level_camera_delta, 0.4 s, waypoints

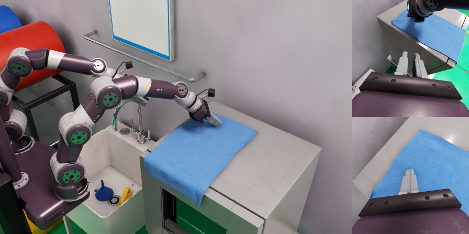R 156 865 1142, 70 71 7, 9 0 -100, 0. L -129 795 1195, 80 58 -17, -20 0 -98, 18. Camera 2308, 0 59 81, 100 1 0

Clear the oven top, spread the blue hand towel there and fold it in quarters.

R499503500500500500501 L500500500
